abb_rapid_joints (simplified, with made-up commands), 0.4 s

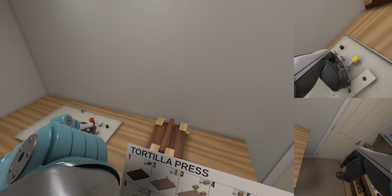R joints 88 44 -46 125 71 -115 65, 419 -201 404, 0 0 -100, 100 0 0, 7, tips 15 31 124, 15 63 125, 7 44 74. L joints -44 33 62 76 74 -46 -28, 85 727 8, 0 0 -100, -78 -63 0, 8, tips 17 -30 106, 18 -63 107, 6 -43 75. Torso joints 395. Base. Head 60 31. Camera 86 78 615, 43 74 -52, 87 -50 0
T_ROB_R: MoveAbsJ [88.2,44.5,-45.7,125.4,71.2,-114.9,65.0], v10, fine, tool0;
T_ROB_R: g_MoveTo 6.8;
T_ROB_R: Set_thumb [15.2,31.3,124.1];
T_ROB_R: Set_index [15.2,62.7,125.3];
T_ROB_R: Set_middle [6.6,43.5,73.8];
T_ROB_L: MoveAbsJ [-43.8,32.9,61.8,75.9,73.6,-46.4,-28.3], v10, fine, tool0;
T_ROB_L: g_MoveTo 8.5;
T_ROB_L: Set_thumb [17.4,-29.9,106.1];
T_ROB_L: Set_index [17.9,-63.3,107.3];
T_ROB_L: Set_middle [6.1,-43.5,74.8];
Set_torso [395.1];
Set_base [0.0,0.0,0.0];
Set_head [60.1,31.2];

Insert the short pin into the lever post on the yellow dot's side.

T_ROB_R: g_MoveTo 7.1;
T_ROB_R: Set_index [15.0,62.6,125.3];
T_ROB_R: Set_middle [6.6,43.6,73.9];
T_ROB_L: MoveAbsJ [-43.8,32.9,61.7,75.9,73.6,-46.4,-28.3], v10, fine, tool0;
T_ROB_L: g_MoveTo 0.0;
T_ROB_L: Set_thumb [17.4,-34.6,106.1];
T_ROB_L: Set_index [18.0,-55.6,107.5];
T_ROB_L: Set_middle [6.1,-43.6,74.9];
Set_base [0.1,0.1,0.0];
